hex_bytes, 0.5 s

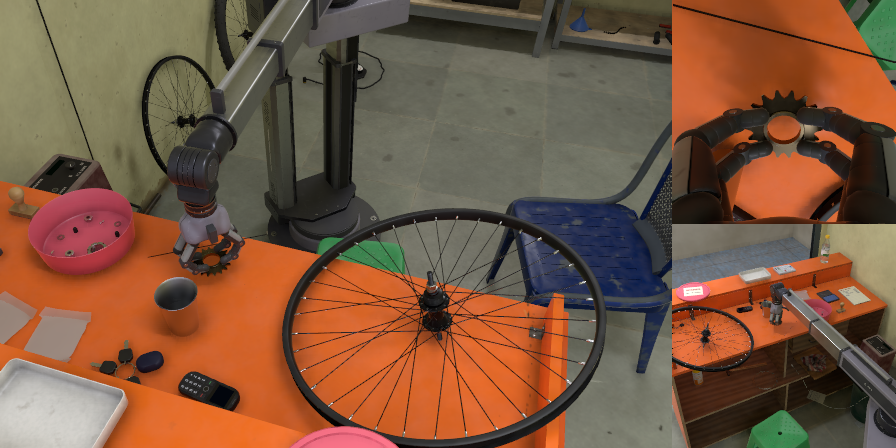R -242 914 816, 0 100 0, 87 0 50, 24, tips 19 -21 130, 18 20 131, -18 20 130, -18 -20 131. Camera 957, 1 70 71, 100 -1 0

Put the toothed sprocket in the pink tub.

8027FE60E800800800EC6800800800800800800800800800800800800
